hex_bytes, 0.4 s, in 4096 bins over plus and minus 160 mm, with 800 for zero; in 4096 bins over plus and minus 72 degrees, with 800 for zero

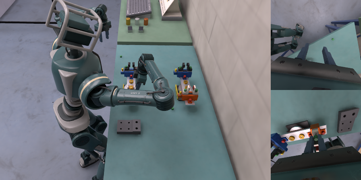R 28 945 978, -21 98 0, 1 0 -100, 15. L -205 880 1395, 1 100 0, 68 0 73, 47. Base. Camera 1110, 1 70 71, 100 -2 0

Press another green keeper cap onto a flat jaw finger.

7FC801834800800800FFF800800800800800800931800800800
